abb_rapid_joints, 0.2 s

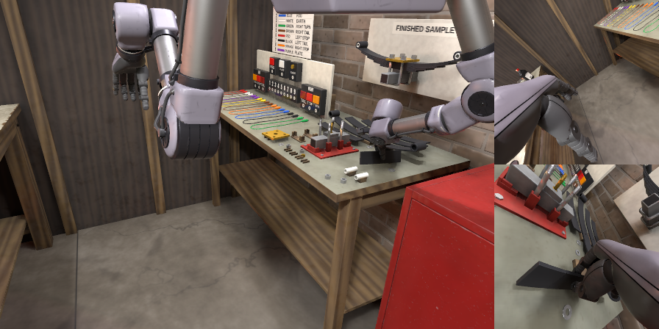R joints -29 16 94 -34 -47 62, 269 -458 898, -8 -25 -96, 81 -58 8, 0, tips 11 39 123, 21 48 124, 5 45 63, -12 43 56, -28 40 51. L joints 1 9 129 7 -93 6, 439 298 1143, 0 0 -100, -100 0 0, 96, tips 15 12 123, 26 -105 124, 5 -106 125, -16 -106 122, -40 -102 103. Torso joints 758. Base. Camera -473 443 1353, 81 -41 -41, -45 -89 -1
T_ROB_R: MoveAbsJ [-29.4,16.1,94.2,-34.4,-47.2,62.1], vmax, fine, tool0;
T_ROB_R: g_MoveTo 0.0;
T_ROB_R: Set_thumb [10.8,38.6,122.5];
T_ROB_R: Set_index [20.5,48.0,123.6];
T_ROB_R: Set_middle [5.0,45.4,62.9];
T_ROB_R: Set_ring [-11.8,43.2,55.6];
T_ROB_R: Set_little [-27.7,39.9,50.5];
T_ROB_L: MoveAbsJ [0.6,9.2,129.4,7.4,-92.7,5.9], vmax, fine, tool0;
T_ROB_L: g_MoveTo 96.0;
T_ROB_L: Set_thumb [15.0,12.0,123.1];
T_ROB_L: Set_index [25.9,-105.4,124.4];
T_ROB_L: Set_middle [5.0,-106.2,125.3];
T_ROB_L: Set_ring [-16.1,-106.3,121.7];
T_ROB_L: Set_little [-39.7,-102.0,103.2];
Set_torso [757.6];
Set_base [0.0,0.0,0.0];

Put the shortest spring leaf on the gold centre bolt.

T_ROB_R: MoveAbsJ [-30.3,16.9,95.5,-35.9,-45.4,63.1], vmax, fine, tool0;
T_ROB_R: Set_thumb [14.7,56.1,114.9];
T_ROB_R: Set_index [18.6,29.3,112.8];
T_ROB_R: Set_middle [5.0,45.4,62.8];
T_ROB_R: Set_ring [-11.7,43.2,55.6];
T_ROB_R: Set_little [-27.4,39.7,51.0];
T_ROB_L: MoveAbsJ [0.6,9.1,129.4,7.3,-92.6,5.8], vmax, fine, tool0;
